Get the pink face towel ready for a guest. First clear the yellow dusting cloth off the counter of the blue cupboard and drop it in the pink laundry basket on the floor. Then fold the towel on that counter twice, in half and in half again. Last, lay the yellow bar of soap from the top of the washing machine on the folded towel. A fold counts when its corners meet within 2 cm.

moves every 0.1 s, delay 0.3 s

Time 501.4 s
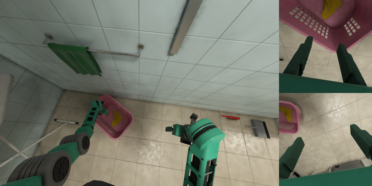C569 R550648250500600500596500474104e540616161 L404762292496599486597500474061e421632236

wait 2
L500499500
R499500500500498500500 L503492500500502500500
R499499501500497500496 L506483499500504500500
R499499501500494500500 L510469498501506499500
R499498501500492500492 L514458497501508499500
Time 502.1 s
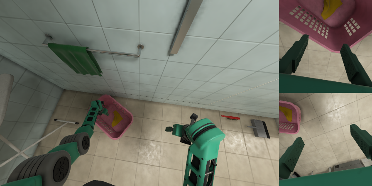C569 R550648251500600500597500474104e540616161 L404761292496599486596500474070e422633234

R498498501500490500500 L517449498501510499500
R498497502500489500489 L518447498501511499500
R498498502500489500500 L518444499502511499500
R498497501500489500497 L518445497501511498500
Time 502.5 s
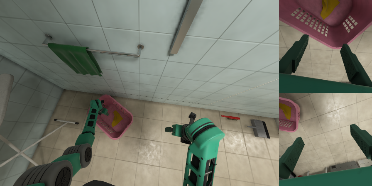C569 R549648251500600500599500483102e540615162 L409747291496599488593500464070e426637216

R499497501500490500500 L518445497501511498500
R499498502500490500496 L518446498501510498500
R498498502500490500500 L519445498501510499500
R498498502500489500497 L519445498500511499500
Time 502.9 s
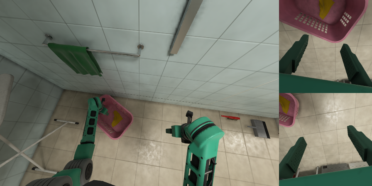C569 R549647251500600500600500499090e540613162 L417724290496600491587499450070e428637204

R498497502500489500500 L519445498500511499500
R498497502500489500496 L518445498501511498500
R498498501500490500500 L518445498501511498500
R498498501500489500497 L518445498501511499500
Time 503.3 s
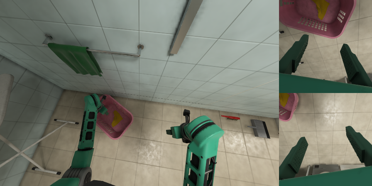C569 R548646252500600500599500514084e540612163 L424701289496600494578499438070e428636198

R498497502500489500500 L519445498501511499500
R498497503500490500497 L519446498501510498500
R499498502500492500500 L516455498500509498500
R499499501500493500500 L512465499500507499500
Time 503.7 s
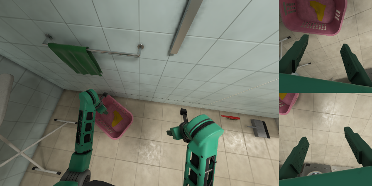C569 R547645253500600500595500530077e541611164 L432678289497600497567500426070e427635199

R499499500501494500500 L510472499500506500500
R499499500500495501497 L510472499500505499500
R498498500500494501500 L511467498501506499500
R499498502500493500500 L512462499501507499500
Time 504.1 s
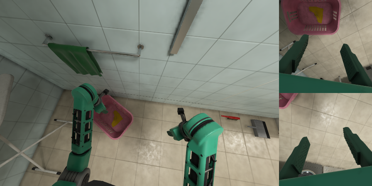C569 R547644254501600500591500541074e541610164 L438661288499600499558500419070e427631202

R499499501500494500500 L510468500501506499500
R499499501500496500500 L507478500501504499500
L504489500
L501496500500501500500
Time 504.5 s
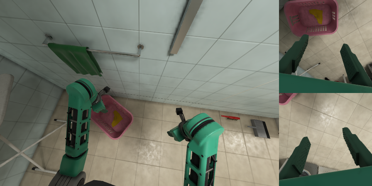C569 R546643254500600500587500549071e541609164 L442647287500600499551500414070e427618201

hold
R500500500
hold
B499500501
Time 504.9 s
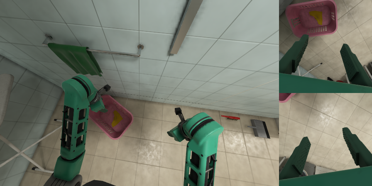C569 R546643254500600500586500551071e541609164 L444643287500600500548500412070e427616201

B496499505
L500500500 B492498510
B487498516
B483497521
B479496526
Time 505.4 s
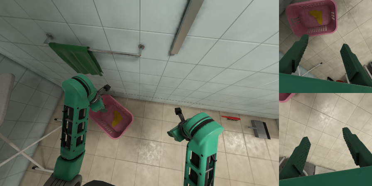C569 R546643254500600500586500551071e541609164 L443643287500600500548500412070e427616201

B475495531
B470494537
B467493541
B463492546
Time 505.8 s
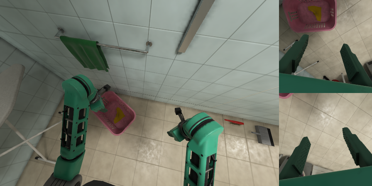C569 R546643254500600500586500551071e541609164 L444643287500600500548500412070e427616201

B460492550
B456491555
B454490559
B451488563
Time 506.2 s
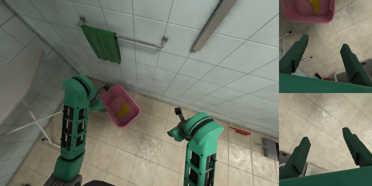C569 R546643254500600500586500551071e541609164 L444643287500600500548500412070e427616201

B448487566
B444487569
B442487572
B441486575
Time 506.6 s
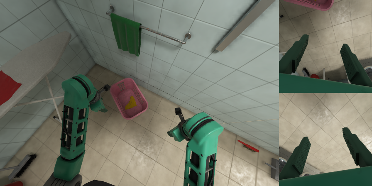C569 R546643254500600500586500551071e541609164 L443643287500600500548500412070e427616201

B438485579
B437485579
B435484582
B435483583
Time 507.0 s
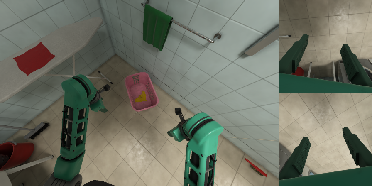C569 R546643254500600500586500551071e541609164 L443643287500600500548500412070e427616201

B434483584
B432483585
B431483586
B433484585
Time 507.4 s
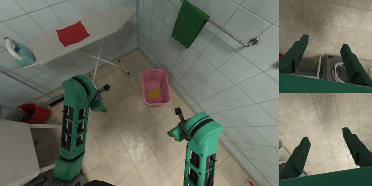C569 R546643254500600500586500551071e541609164 L443643287500600500548500412070e427616201

B433483586
B433483586
B434484584
B434484583
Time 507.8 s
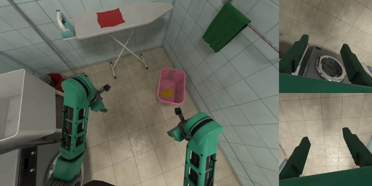C569 R546643254500600500586500551071e541609164 L443643287500600500548500412070e427616201

B436484581
B437485579
B439486577
B441486575
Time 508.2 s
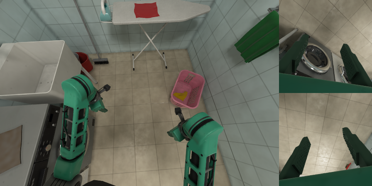C569 R546643254500600500586500551071e541609164 L443643287500600500548500412070e427616201

B443486572
B446487568
B448488565
B451489562
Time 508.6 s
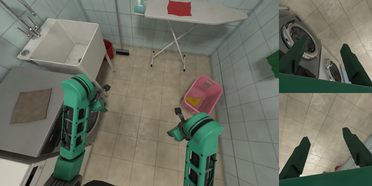C569 R546643254500600500586500551071e541609164 L443643287500600500548500412070e427616202

B455490557
B457491554
B461492549
B464493545
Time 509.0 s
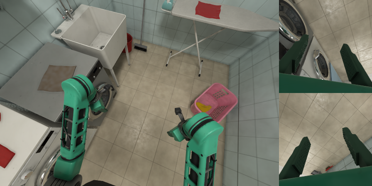C569 R546643254500600500586500551071e541609164 L443643287500600500548500412070e427616202

B468493540
B472494536
B476495530
B480496524
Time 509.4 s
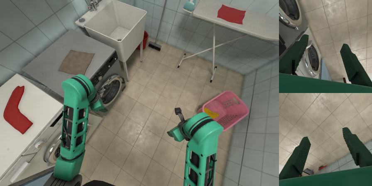C569 R546643254500600500586500551071e541609164 L443643287500600500548500412070e427616202

B484497519
B489498515
B493499510
B497500504
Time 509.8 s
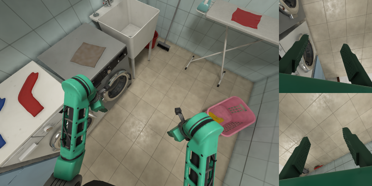C569 R546643254500600500586500551071e541609164 L443643287500600500548500412070e427616202

B499503502
B499507505
B498513511
B498518516
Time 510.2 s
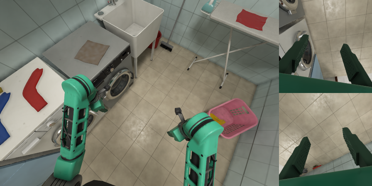C569 R546643254500600500586500551071e541609164 L444643287500600500548500412070e427616202

B497524519
B496529523
B495534528
B495539532
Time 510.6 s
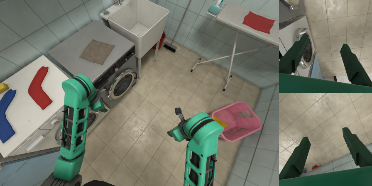C569 R546643254500600500586500551071e541609164 L444643287500600500548500412070e427616201

B494543536
B493547539
B493551542
B492556545
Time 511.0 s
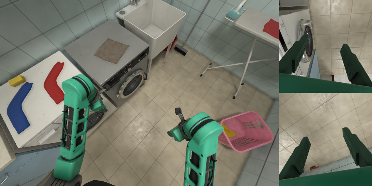C569 R546643254500600500586500551071e541609164 L444643287500600500548500412070e427616201

B491560549
B491562551
B490564554
B489567556
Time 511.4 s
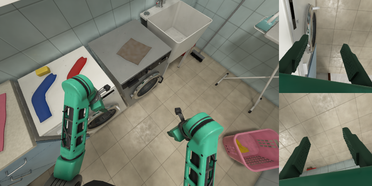C569 R546643254500600500586500551071e541609164 L444643287500600500548500412070e427616201

B489570557
B489571558
B489571559
B489572560
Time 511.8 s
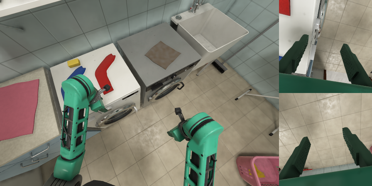C569 R546643254500600500586500551071e541609164 L443643287500600500548500412070e427616201

B488572560
B488574560
B488573560
B489571559
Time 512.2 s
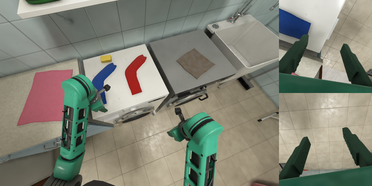C569 R546643254500600500586500551071e541609164 L444643287500600500548500412070e427616201

B489570558
B490568556
B490565554
B490563552
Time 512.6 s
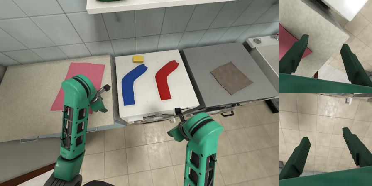C569 R546643254500600500586500551071e541609164 L444643287500600500548500412070e427616201

B491562551
B492558548
B492555545
B492551541
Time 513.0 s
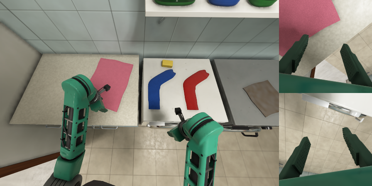C569 R546643254500600500586500551071e541609164 L443643287500600500548500412070e427616201

B493546538
B494542535
B496537531
B496532527
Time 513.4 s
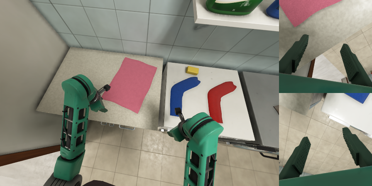C569 R546643254500600500586500551071e541609164 L443643287500600500548500412070e427616202

B497527522
B497522517
B498517514
B499511509
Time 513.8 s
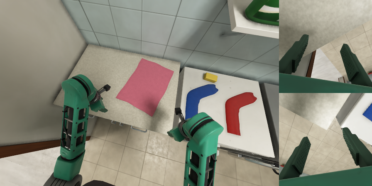C569 R546643254500600500586500551071e541609164 L443643287500600500548500412070e427616202

B500505505
hold
hold
hold
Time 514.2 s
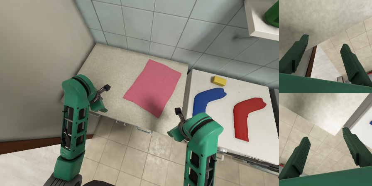C569 R546643254500600500586500551071e541609164 L443643287500600500548500412070e427616201

hold
R500501508500498500500 L507501508500503500500
R501503518500496500500 L515503516500508500500e503499518
R502504531500494500500 L524504528500513500500
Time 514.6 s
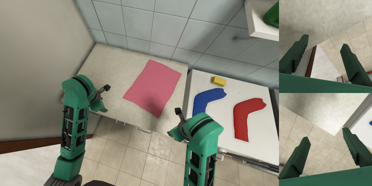C569 R546643254500600500586500551071e541609164 L443643287500600500548500412070e427616202

R503505538500492500500 L530505535500515500500
R503506542501491500500 L535506539500517500500
R503506543501491500500 L537506540501518500500
R503506543500490500500 L536506539501518499500
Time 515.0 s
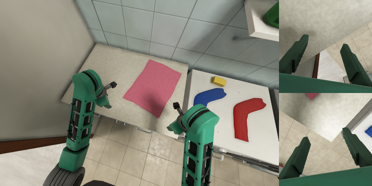C569 R546645265500600499582500558071e541610175 L452645297500600499534499406070e429616213

R503506544500490500500 L536506540501518499500
R503506545501490500500 L536506541501519499500
R503506544501491500500 L537505540501519500500
R503507543501491500500 L536506540500518500500
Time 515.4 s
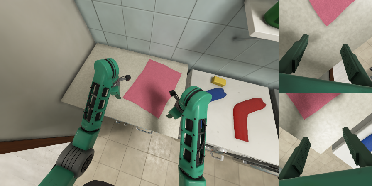C569 R547648283500600499573501569071e542609193 L467648314500600499508499400070e437615230

R503507544501490500500 L536506540500518499500
R502507545501490500500 L536507541501519499500
R502506544501490501500 L536506540501518499500
R503506541501491501500e503484535 L535506538501517499500
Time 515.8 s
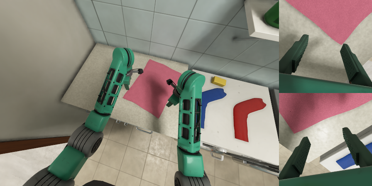C569 R549650301500600499563501578071e543607209 L482651330499600499482499402070e446610247

R503506537501492500500 L531505535501516499500
R502505529501494500500 L524504527501512499500
R501503519501496500500 L516502518501508500500
R500502508501498500500 L507502508501504500500
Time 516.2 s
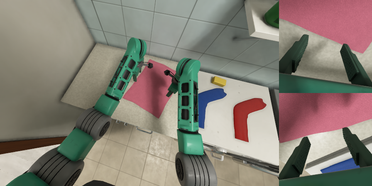C569 R550652318500600499552501585071e544600225 L496653346500600499458499409070e455599262

hold
L499501500
R500500501 Le498487498
Re500501501 Le499487499
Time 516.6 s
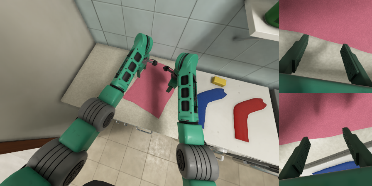C569 R550653323500600500549500587071e544598229 L501653351500600499451499413070e458593267

hold
hold
R500501499
hold
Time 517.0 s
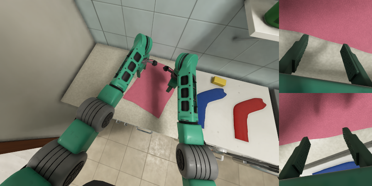C569 R550654323500600500549500587071e544600229 L500654351500600500451500413070e458591266

hold
L501499501
hold
hold
hold
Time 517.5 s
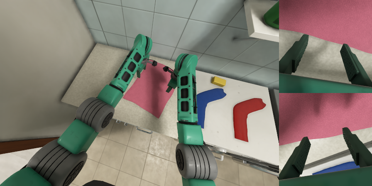C569 R550654323500600500549500587071e544600229 L500654351500600500451500413070e458591267

R500516501 L500516499
R500532501 L501532500
R500541500 L502541499
R500540500 L502539500
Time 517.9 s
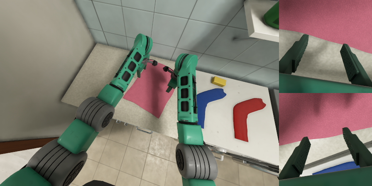C569 R550654323500600500549500587071e544600229 L501654351500600500451500413070e458591267

R500534501 L501534500
R500524501 L501525500
R500513501 L501513501
L501504501
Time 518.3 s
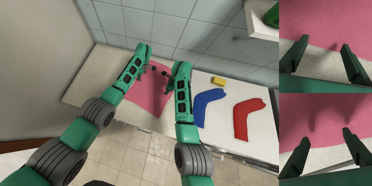C569 R550671323500600499549501587071e544605229 L501670351499600499451499413070e459594268

hold
R500505497500500500490 L499504498500500500490
R500505497500500500490
R500506497499500500490
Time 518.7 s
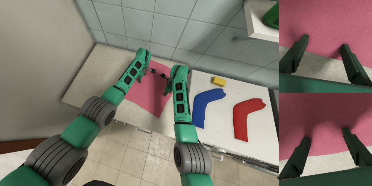C569 R550674324500600500549500587070e544605230 L502675351500600500451500413070e459594268

hold
R500505497499500500490 L499503498500500500496
hold
hold
